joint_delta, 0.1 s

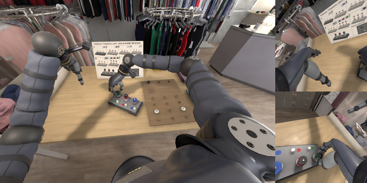R joints 84 41 -90 88 112 -59 -48, 548 -115 89, 0 -1 -100, 6 100 -1, 17, tips 17 31 124, 24 63 125, 7 63 124, -10 42 56, -22 42 51. L joints 67 6 -38 92 24 -111 41, 609 47 238, 0 0 -100, -100 0 0, 96, tips 15 12 123, 21 -106 124, 4 -106 125, -13 -107 122, -28 -104 102. Torso joints 654. Base. Camera 120 -38 544, 59 -32 -74, -47 -88 0

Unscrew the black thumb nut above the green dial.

R486439523394570366267485t499514496i499495499m500494498r500500500l500500500 L495502499502499503500500 T504 B500500500
